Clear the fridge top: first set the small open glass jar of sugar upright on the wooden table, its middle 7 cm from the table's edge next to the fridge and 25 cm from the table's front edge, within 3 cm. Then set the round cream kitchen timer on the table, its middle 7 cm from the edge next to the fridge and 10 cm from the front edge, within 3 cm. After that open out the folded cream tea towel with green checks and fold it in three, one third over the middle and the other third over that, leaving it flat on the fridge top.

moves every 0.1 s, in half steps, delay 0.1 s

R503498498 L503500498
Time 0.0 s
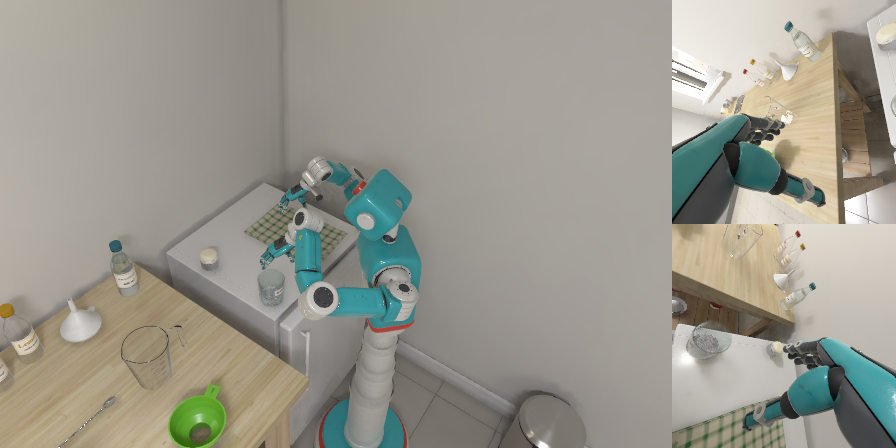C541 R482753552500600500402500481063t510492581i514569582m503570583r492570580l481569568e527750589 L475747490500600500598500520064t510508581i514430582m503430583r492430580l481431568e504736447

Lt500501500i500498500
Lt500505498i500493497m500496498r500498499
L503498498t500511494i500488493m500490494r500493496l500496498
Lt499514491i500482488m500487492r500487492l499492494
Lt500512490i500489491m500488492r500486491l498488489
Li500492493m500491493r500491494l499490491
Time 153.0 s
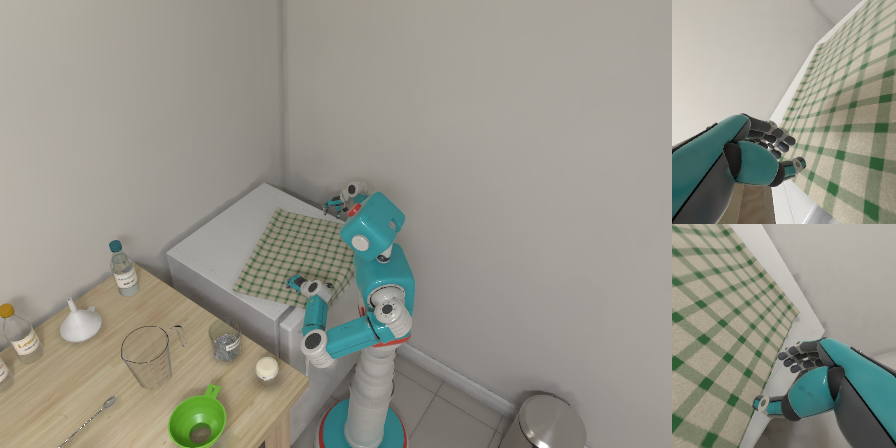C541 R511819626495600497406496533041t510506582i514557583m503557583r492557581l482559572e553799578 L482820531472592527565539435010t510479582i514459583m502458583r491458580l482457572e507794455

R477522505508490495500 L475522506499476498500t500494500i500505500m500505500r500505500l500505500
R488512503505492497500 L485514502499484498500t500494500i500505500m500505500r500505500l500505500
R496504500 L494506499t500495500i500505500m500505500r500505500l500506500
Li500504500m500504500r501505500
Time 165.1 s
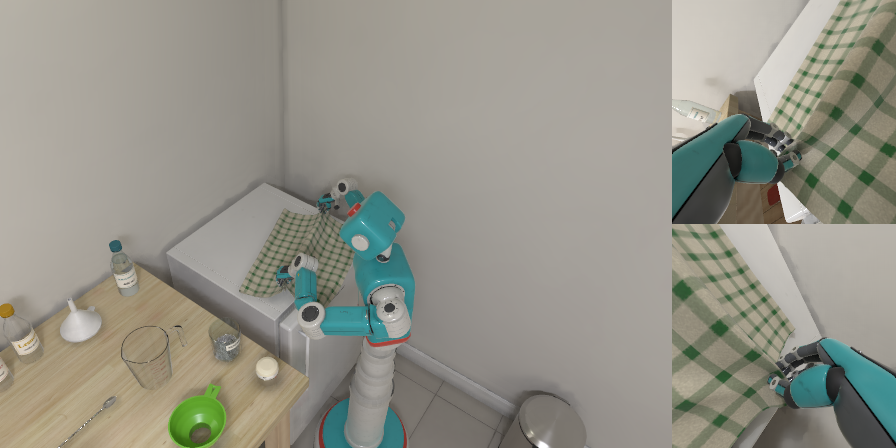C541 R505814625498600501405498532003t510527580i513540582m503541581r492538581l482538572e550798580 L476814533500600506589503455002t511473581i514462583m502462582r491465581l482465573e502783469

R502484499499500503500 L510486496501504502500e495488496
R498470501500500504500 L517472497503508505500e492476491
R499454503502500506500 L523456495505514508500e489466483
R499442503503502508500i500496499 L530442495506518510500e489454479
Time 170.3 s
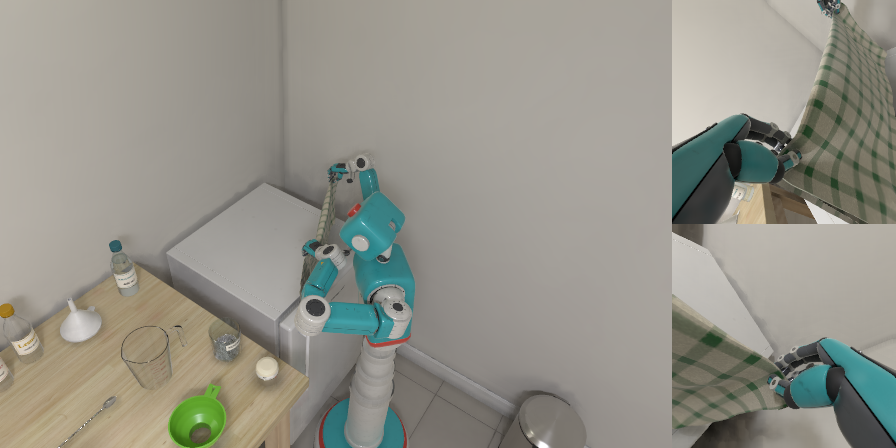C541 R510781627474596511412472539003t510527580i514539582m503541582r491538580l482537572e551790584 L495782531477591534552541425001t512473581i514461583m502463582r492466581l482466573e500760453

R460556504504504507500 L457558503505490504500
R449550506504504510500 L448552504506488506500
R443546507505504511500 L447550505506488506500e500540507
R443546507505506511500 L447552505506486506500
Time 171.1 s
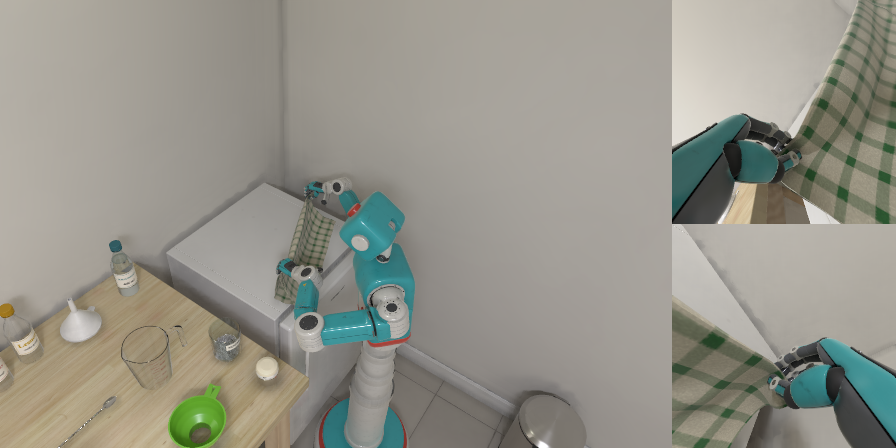C541 R487804630463591520420458543003t510527580i514539582m503541582r491538580l482537572e543801578 L472805534464586537561551439001t512473581i514461583m502463582r492466581l482466573e501781456

R448552504509508514500 L449550506509490511500
R451556505509508514500 L449550506511490510500
R449556506509510514500 L448552504511492510500
R447552505509510514500 L448550504509492511500
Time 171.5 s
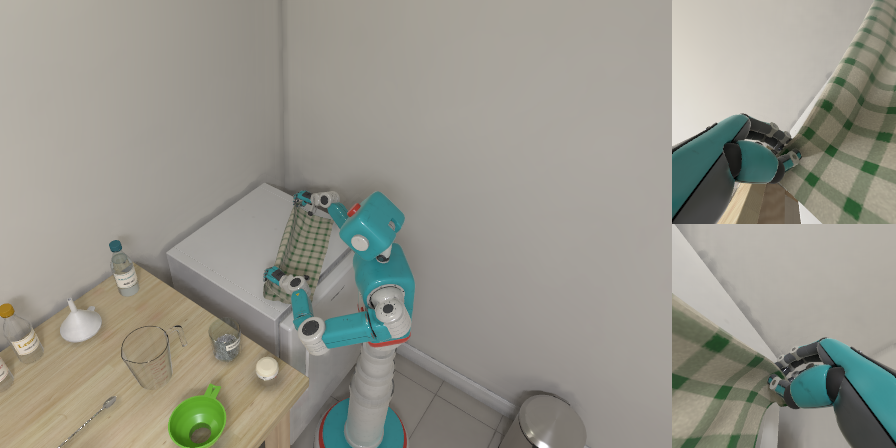C541 R475816632456585528428448545003t510527580i514539582m503541582r491538580l482537572e536805575 L460816536456580540561560447001t512473581i514461583m502463582r492466581l482466573e505791462

R447546505507510512500 L448546504509494511500
R451540505507510512500 L450536503509496511500
R462528503506508510500 L459524502506498510500
R477516501504506507500 L478520499
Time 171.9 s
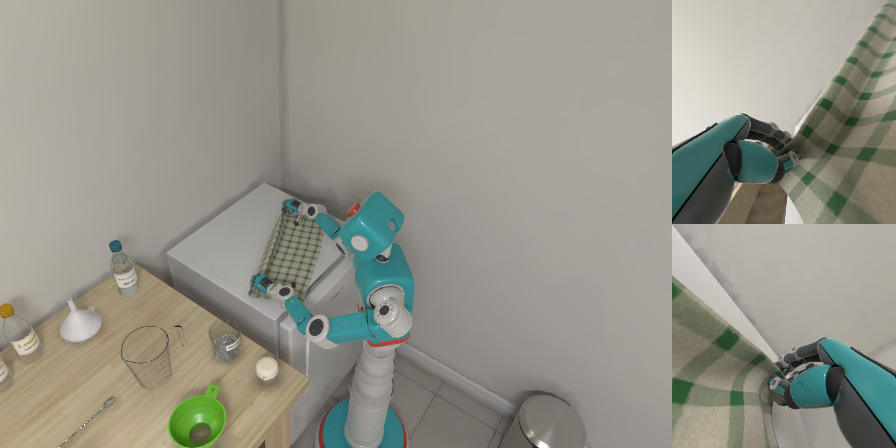C541 R464825634452580535435440547003t510527580i514539582m503541582r491538580l482537572e527805573 L449824538449574543557567453001t512473580i514461583m502463582r492466581l482466573e511798474

R492506498 L496516498500500500500
R501500497
L504496495
R502496496501500502500
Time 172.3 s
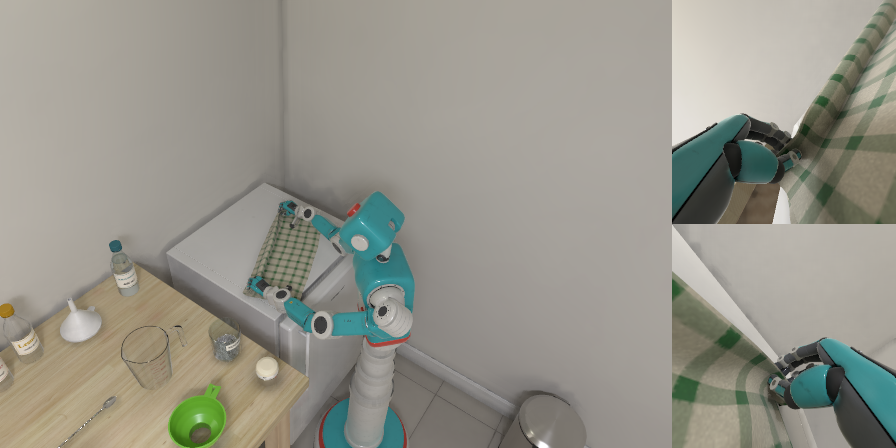C541 R463826634451579537437439547003t510527580i514539582m503541582r491538580l482537572e525804573 L448827538449574543557567453001t512473580i514461583m502463582r492466581l482466573e513799478

hold
hold
hold
R505494497 L505494497
R505492497 L505492497t499494498m500501500
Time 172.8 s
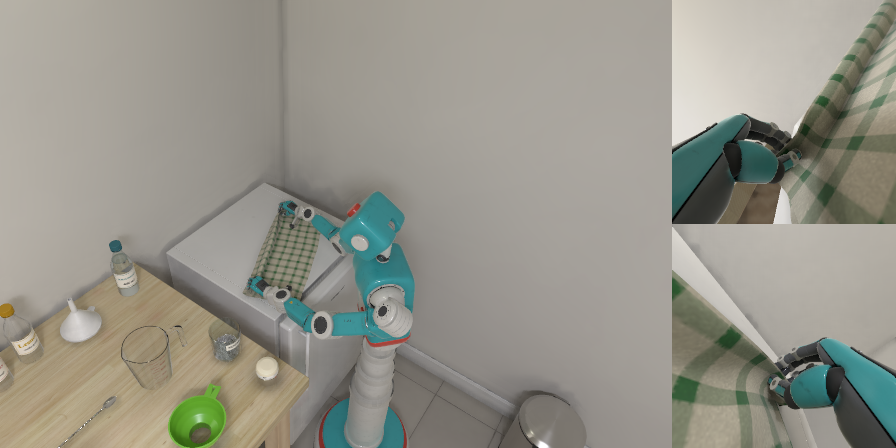C541 R463826634451579537437438547003t510527580i514539582m503541582r491538580l482537572e526804573 L448827538449574543557567453001t512473580i514461583m502463582r492466581l482466573e513799478

R505490497t501502500i500498500m500499500r500501500l500502500 L505488497t499497499i499504498m500499500r500498500l499497500
R504488495t500494501i500504500m500503500r500506500l499507500 L504486495t498505501i500498500m500495501r500494500l499492500e486486490
R504486495t500486502i500511501m500509501r500512500l499511501 L505486497t498515502i500490500m500488501r500487500l499485500
R504484495t500489501i500507500m500505500r500507500l500507500 L507484496t498511502i500494500m500493501r500490499l500491500
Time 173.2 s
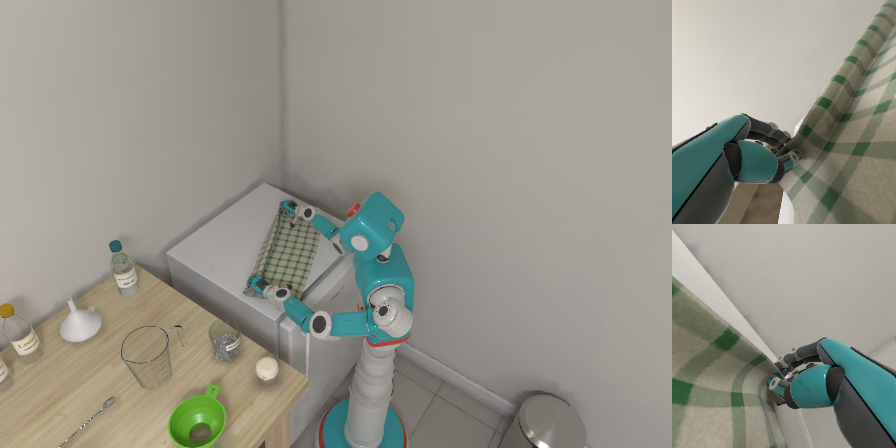C541 R463824634451579537437438547008t510524581i514540582m503543582r491541580l481541572e526804573 L448825538449574543557567453006t511475581i514460583m502460582r492462581l481461573e511797476

R506478494t500486501i500512500m500510500r500511500l501510500 L510476496t499515501i500488500m500488500r500485499l501487500
R509470492t500495500i500504500m500503500r500504500l501506499 L510466494t500505500i500497500m500497500r500495499l501495499
R518460491499498498500t500493500i500506500m500506500r500507500l500507500 L521462492498500497500t500506500i500495500m500495500r500494500l501494499
R530456488497498495500i500503500l500505500 L535464492496498493500t500498500i500503500m500503500r500503500l500502499
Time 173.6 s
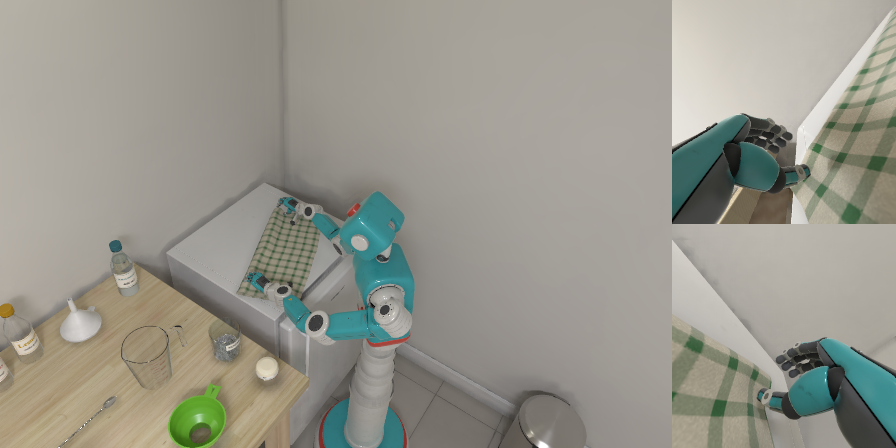C541 R464820634451579537437439547031t510511582i514552583m503552583r491552580l482552572e528806572 L449820538449574543557567453030t510489583i514449583m502449583r492449580l482448572e507793469

R548456486495496492500 L554474492490498488500
R563462484493494488500 L567488491485498481500t500492500i500506500m500505500r500505500l500505500e488482470
R571470481491492486500 L575504491482498478500t500493500i500506500m500505500r500505500l500506500e502504480
R574474479490492488500 L574514493482498478500t500493500i500506500m500505500r500505500e509518492
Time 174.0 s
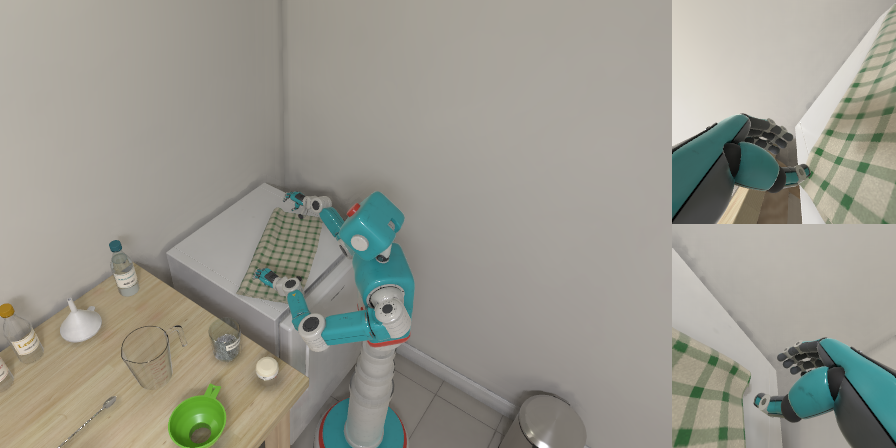C541 R475812631456584532431445547037t510507582i514554583m503555582r491555580l482557572e536807572 L460816536457583536565556449022t510485583i514454583m502453583r492452580l482451572e505790462

R575478481491492489500 L569520497484498479500t500494500i500506500m500506500r500505500l500505500e512522500
R572484483493492488500 L560526498487498482500t500494500i500506500m500506500r500505500l500505500e515528505
R555488486496494490500 L544520498490498488500t500493500i500506500m500506500r500505500l500505500e513522506
R536492489497496495500 L528512496495500492500t500493500i500507500m500506500r500505500l500505500
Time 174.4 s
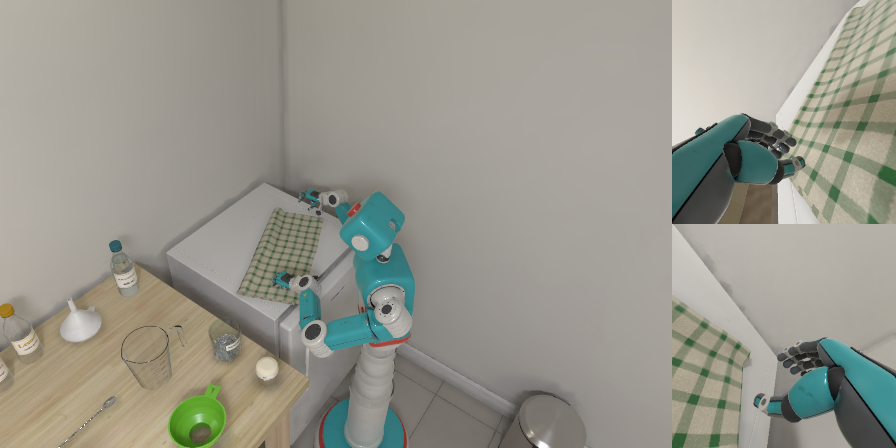C541 R490808627461589524424454546038t510507582i514554583m503555582r491555580l482557572e546807572 L474821535468591525572541444007t510477583i514461583m502460583r492459580l482458572e508796462

R517496494498498497500 L515504498497500495500t500494499i500506499m500506499r500505500l500505500
Lm500506499r500505500l500505500
Lt501493497i499504498m500501499r500505500l500505500
Lt502488496i499506498m501501499l500503500
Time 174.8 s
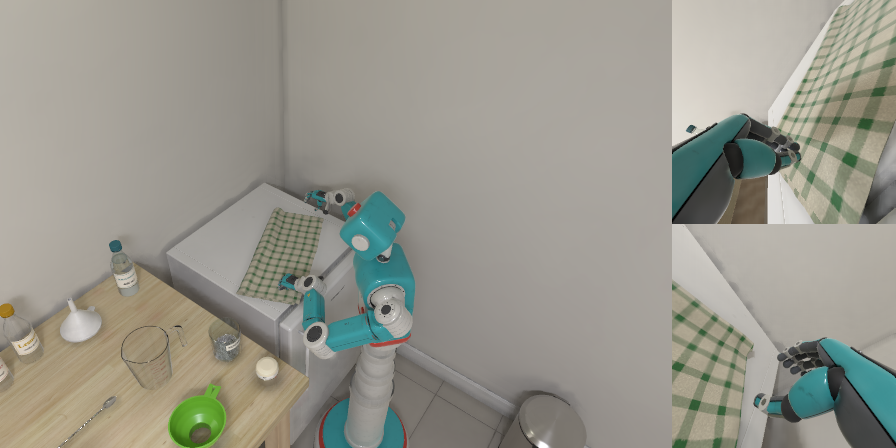C541 R493807626463590522422457546038t510507582i514554583m503555582r491555580l482557572e547807572 L476822535471593523574537443000t509472582i514466583m502467582r492465580l482464572e508796462

Lt502488496i499506498
L502502496t502489496
L502508496m500502499
L503516498i500507497
